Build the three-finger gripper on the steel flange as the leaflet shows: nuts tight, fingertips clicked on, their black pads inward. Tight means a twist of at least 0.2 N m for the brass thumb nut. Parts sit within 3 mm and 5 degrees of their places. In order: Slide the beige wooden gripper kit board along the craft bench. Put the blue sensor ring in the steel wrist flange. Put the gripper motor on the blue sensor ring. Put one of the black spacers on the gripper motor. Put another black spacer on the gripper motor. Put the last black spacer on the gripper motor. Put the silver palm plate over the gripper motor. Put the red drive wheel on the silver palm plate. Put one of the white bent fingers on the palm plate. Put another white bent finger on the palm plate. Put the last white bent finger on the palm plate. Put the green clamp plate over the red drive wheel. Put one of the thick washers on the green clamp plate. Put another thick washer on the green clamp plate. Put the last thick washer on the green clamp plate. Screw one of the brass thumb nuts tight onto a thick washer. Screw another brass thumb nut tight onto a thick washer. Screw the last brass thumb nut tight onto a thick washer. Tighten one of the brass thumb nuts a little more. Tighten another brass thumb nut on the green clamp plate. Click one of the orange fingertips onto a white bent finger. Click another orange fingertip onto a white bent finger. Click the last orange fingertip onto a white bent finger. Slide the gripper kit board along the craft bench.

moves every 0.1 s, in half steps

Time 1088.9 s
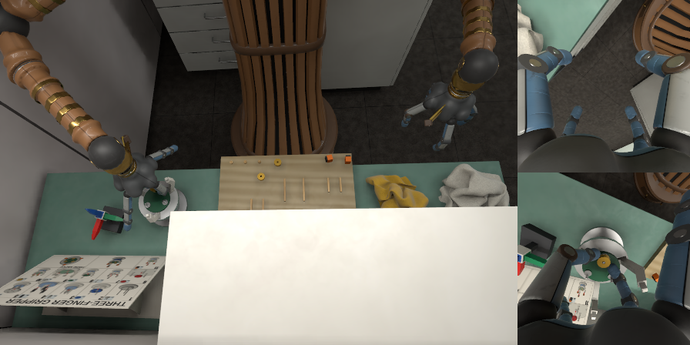C570 R389746330500600500592500460025t500478679i643500660m500523679r356500660e326645408 L613752380500600500400500502150t500585679i585500679m500416679r416500679e631688483

R500500502500472500500t500505500m500494500
R500498502t500502498m500497498
Rt500506496i499500500m500491494r502500502
Rt500510494i496500504m500485491r506500505
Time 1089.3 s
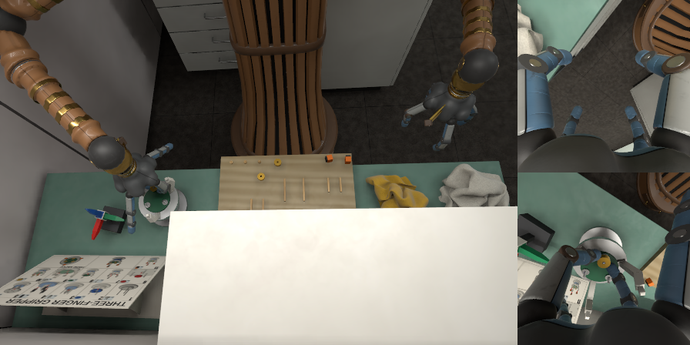C570 R389746330500600500595500468021t500480678i641500662m500521678r355500659e326642407 L613753380500600500400500502150t500585679i585500679m500416679r416500679e631688483

Rt500511494i492500506m500484491r510500508
R502498502500530500500i493500506
R502498502500572500500i492500506r508500506
R500496502500594500500t500510495i492500505r508500506e504538515
